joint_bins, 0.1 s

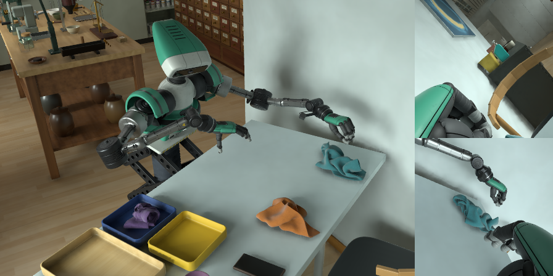R joints 76 74 -45 128 98 -53 -4, 479 -132 204, 18 25 -95, 54 78 31, 96, tips 15 -12 123, 21 106 124, 4 106 125, -13 107 122, -28 105 102. L joints 73 34 -40 68 58 -33 -8, 808 218 139, 55 -17 -82, -76 31 -58, 0, tips 16 -51 120, 16 -58 125, 4 -49 123, -13 -51 122, -27 -53 109. Torso joints 140. Base. Camera 1370 -1425 1075, -55 69 -47, 80 59 -6

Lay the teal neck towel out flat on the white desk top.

128 128 128 128 128 128 128 255 128 128 128 128 128 128 128 128 128 128 128 128 128 128 128 128 127 128 122 149 134 98 0 127 138 132 129 122 130 128 125 129 128 126 128 128 126 128 128 128 128 128
